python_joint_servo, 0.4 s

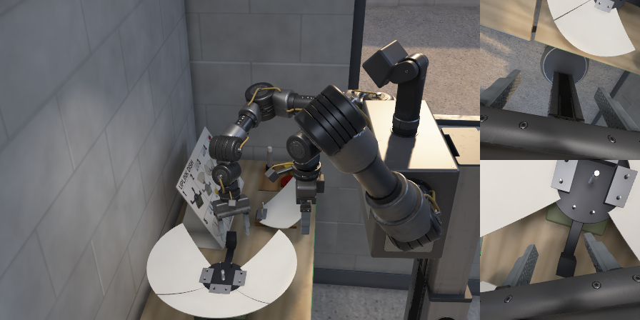R joints 86 26 -102 96 -64 6 45, 503 -125 189, -11 28 -95, 91 41 1, 70. L joints 148 18 -110 142 -45 34 -142, 300 124 470, 0 0 -100, 0 -100 0, 110. Torso joints 809. Base. Camera 362 1243 1351, 7 -84 -54, -100 -6 -3
right.servo_j([1.493, 0.461, -1.780, 1.669, -1.114, 0.112, 0.785])
right.gripper.move(0.070)
left.servo_j([2.590, 0.323, -1.919, 2.478, -0.780, 0.590, -2.485])
left.gripper.move(0.110)
torso.move(0.809)
base.move(0.000, 0.000, 0.000)

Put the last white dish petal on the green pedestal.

right.servo_j([1.583, 0.639, -1.955, 1.681, -1.169, 0.271, 0.069])
left.servo_j([2.594, 0.325, -1.918, 2.475, -0.781, 0.597, -2.487])
torso.move(0.807)
